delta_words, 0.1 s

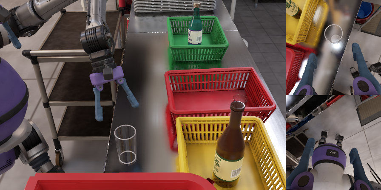R -407 377 756, 0 100 0, -73 0 -69, 100. L -95 560 716, 24 88 -42, -86 0 -51, 100. Camera 699, -2 58 81, 100 4 0

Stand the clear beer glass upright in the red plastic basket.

R right 0 L right 9 down 7 near 19 tipnear 3 cw 8 tipright 1
